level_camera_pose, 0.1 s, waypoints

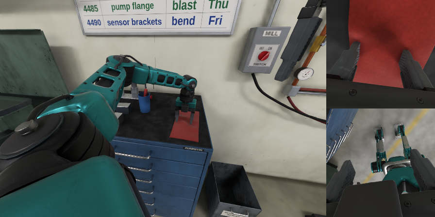R 208 44 136, 0 100 0, 57 0 -82, 94. L 112 388 528, 0 100 0, 96 0 -28, 65. Camera 403, 0 51 86, 100 0 0
R552511284500600500557500418094 L528597382500600500596500472065

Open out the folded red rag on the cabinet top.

L524599381500600501578501438066
